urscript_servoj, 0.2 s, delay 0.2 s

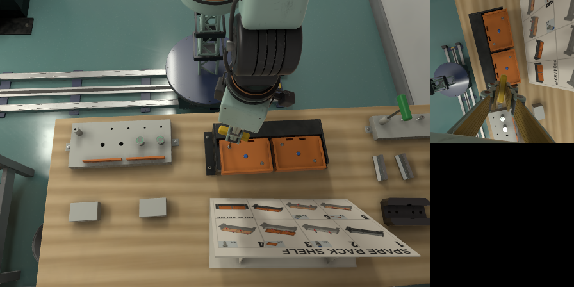R joints 0 40 115 0 24 110, 722 -1 195, 1 0 -100, 94 -35 0, 17. Torso joints 310. Base. Camera 977 -108 871, -32 8 -94, 7 100 6
servoj([0.0023, 0.7048, 2.0123, 0.0037, 0.4189, 1.9178])
rq_move(231)
set_torso([0.310])
set_base([0.000, 0.000, 0.0000])

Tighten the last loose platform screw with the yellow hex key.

servoj([0.0036, 0.7074, 2.0058, 0.0106, 0.4297, 2.5978])
rq_move(255)
set_base([0.000, 0.000, -0.0001])
